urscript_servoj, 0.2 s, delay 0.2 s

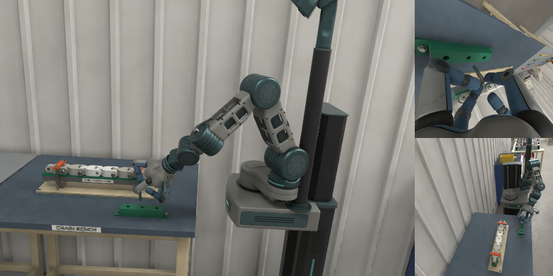R joints -111 89 22 119 36 6 32, 484 139 105, 62 -38 -69, 65 -25 72, 26, tips 0 -22 128, 16 0 157, 0 23 128, -15 0 156. Torso joints 592. Base. Camera 302 1239 636, -3 -96 -29, -100 1 6
servoj([-1.9336, 1.5519, 0.3818, 2.0789, 0.6247, 0.0994, 0.5548])
rq_move(214)
set_thumb([0.000, -0.022, 0.128])
set_index([0.016, 0.000, 0.157])
set_middle([0.000, 0.023, 0.128])
set_ring([-0.015, 0.000, 0.156])
set_torso([0.592])
set_base([0.000, 0.000, 0.0000])

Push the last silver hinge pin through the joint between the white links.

servoj([-1.7269, 1.4371, 0.4521, 1.8671, 0.6230, 0.2987, -0.1086])
set_thumb([0.000, -0.023, 0.127])
set_index([0.004, 0.000, 0.151])
set_middle([0.000, 0.023, 0.127])
set_ring([-0.004, 0.000, 0.151])
set_torso([0.591])
set_base([0.000, 0.000, 0.0001])
